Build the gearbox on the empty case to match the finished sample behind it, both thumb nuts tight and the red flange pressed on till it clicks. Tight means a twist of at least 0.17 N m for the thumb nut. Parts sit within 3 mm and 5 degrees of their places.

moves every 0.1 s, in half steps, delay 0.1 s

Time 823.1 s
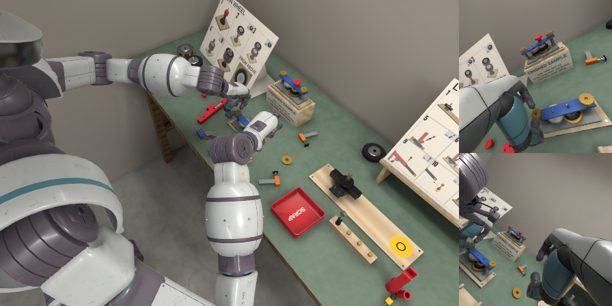C554 R529704413530589535559454567015t524533633i525584635m509554593e498722273 L505736473500600500435500424013t524465633i526418635m509446592e377695485

L492432508502500496500e494470518
L466454538510502486500e440468524
L434486564516506478500e380466524
L412502584522508474500e348456520
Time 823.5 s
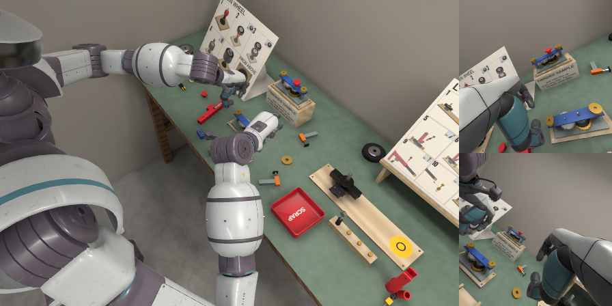C554 R529704413530589535559454567015t524533633i525584635m509554593e498722273 L501725477506600505435508425016t524468633i526416635m509446593e373689488

L410500586526510474500e348442512
L414508584522510484500e368434510
L420512584512510496500e394424510
L426526588496508512500
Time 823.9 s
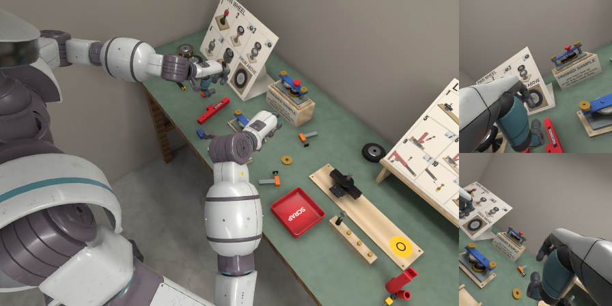C554 R528704413530589535558454567015t524533633i525584635m509554593e498722273 L484725495521596520432528432016t524468633i526416635m509446593e344678491

L434536588484508522500
L444560574476508526500
L458574556474508524500
L476574532480506518500
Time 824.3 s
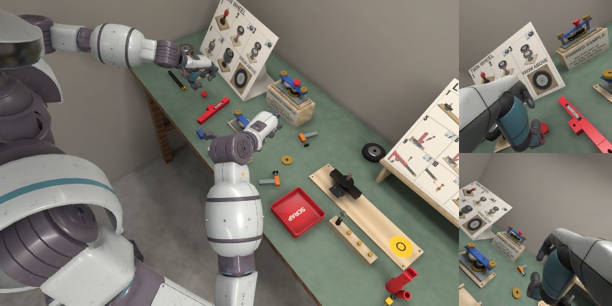C554 R529704413530589535559454567015t524533633i525584635m509554593e498722273 L471735511507599508425510434016t524468633i526416635m509446593e333666493

L492562514488504510500
L498538502
hold
L500498500500500500500
